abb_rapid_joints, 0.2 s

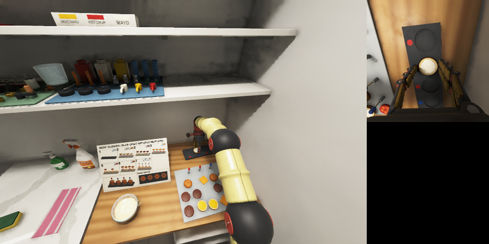R joints -4 40 18 61 0 61 83, 771 48 38, 0 0 -100, 98 18 0, 65. Torso joints 198. Base. Camera 70 189 807, 82 -3 -57, -4 -100 0
MoveAbsJ [-3.6,39.8,18.0,61.2,0.1,60.9,83.0], vmax, fine, tool0;
g_MoveTo 65.4;
Set_torso [197.7];
Set_base [0.0,0.0,0.0];

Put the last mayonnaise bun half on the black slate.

MoveAbsJ [-2.7,36.3,18.1,63.5,0.0,61.5,80.7], vmax, fine, tool0;
Set_base [0.0,-0.1,0.0];
